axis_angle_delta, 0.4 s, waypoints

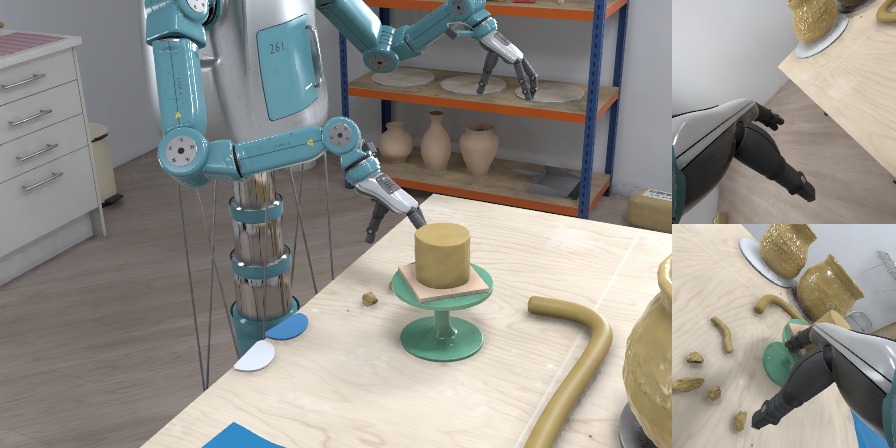R 502 -265 966, 2 0 -100, 99 -12 2, 96, tips 15 -15 122, 21 108 123, 5 110 123. L 474 357 1080, 0 0 -100, -100 0 0, 96, tips 15 12 123, 21 -106 124, 4 -106 125. Camera 1134 -1548 1664, -46 78 -41, 87 49 -4

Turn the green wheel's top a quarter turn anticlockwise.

right position: -2.1 -3.9 -0.3; rotation: 0.06 0.94 -0.33 1.1; thumb: 0.0 0.0 0.0; index: 0.0 0.0 0.0; middle: -0.1 -0.2 0.1
left position: 0.0 0.0 0.0; rotation: 0.87 0.35 0.35 0.1
